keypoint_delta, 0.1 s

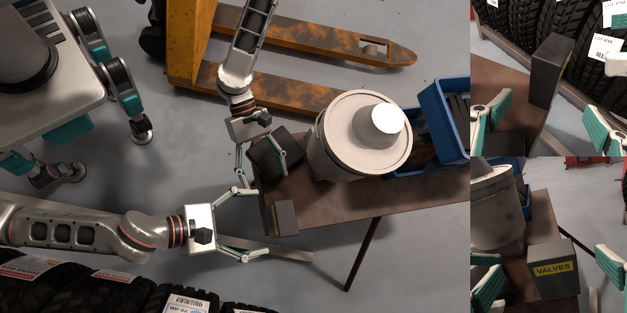R 99 652 47, 92 38 14, 15 0 -99, 118. L 131 714 163, 35 53 -77, -92 3 -40, 95. Camera 1247, 7 95 29, 100 -7 0

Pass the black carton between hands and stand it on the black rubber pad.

R506503504502499498499499497 L494495504508499499505498505
